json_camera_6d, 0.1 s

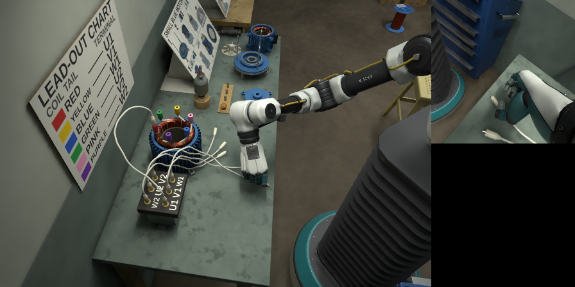R 147 109 1040, 21 62 75, 7 76 -65, 12, tips 17 28 107, 17 66 108, 6 44 74, -10 40 66, -22 39 60. Base. Camera 911, 0 -64 -77
{"arm": {"position": [0.147, 0.109, 1.040], "rotation": [0.975, -0.189, -0.117, 0.070, 0.760, -0.646], "gripper": 0.012, "thumb": [0.017, 0.028, 0.107], "index": [0.017, 0.066, 0.108], "middle": [0.006, 0.044, 0.074], "ring": [-0.010, 0.040, 0.066], "little": [-0.022, 0.039, 0.060]}, "base": [0.000, 0.000, 0.000]}

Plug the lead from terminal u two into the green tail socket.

{"arm": {"position": [0.136, 0.098, 1.045], "rotation": [0.977, -0.070, -0.200, -0.061, 0.811, -0.582], "gripper": 0.011, "thumb": [0.017, 0.028, 0.107], "index": [0.017, 0.067, 0.108], "middle": [0.006, 0.044, 0.074], "ring": [-0.010, 0.041, 0.066], "little": [-0.021, 0.039, 0.060]}, "base": [0.000, 0.000, 0.000]}
